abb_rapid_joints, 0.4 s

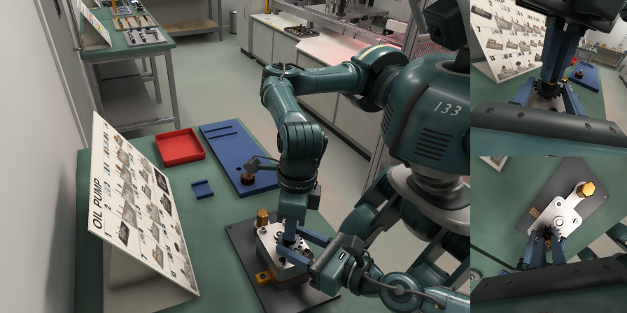R joints 97 -1 -87 70 -84 94 -72, 469 76 144, 0 1 -100, -58 -81 -1, 12. L joints 64 63 -86 117 11 8 -123, 467 81 117, 45 -88 -13, -89 -45 -1, 54. Torso joints 369. Base. Camera 725 447 631, -29 -76 -57, -93 37 -2
T_ROB_R: MoveAbsJ [97.3,-1.1,-87.4,70.4,-83.9,94.3,-72.4], vmax, fine, tool0;
T_ROB_R: g_MoveTo 12.4;
T_ROB_L: MoveAbsJ [63.6,62.7,-86.4,116.7,11.4,8.4,-123.0], vmax, fine, tool0;
T_ROB_L: g_MoveTo 54.0;
Set_torso [369.4];
Set_base [0.0,0.0,0.0];

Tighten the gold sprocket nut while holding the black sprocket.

T_ROB_R: MoveAbsJ [98.3,-0.8,-88.8,70.7,-82.6,93.1,-17.8], vmax, fine, tool0;
T_ROB_R: g_MoveTo 6.3;
T_ROB_L: g_MoveTo 45.0;
Set_base [0.1,0.1,0.0];
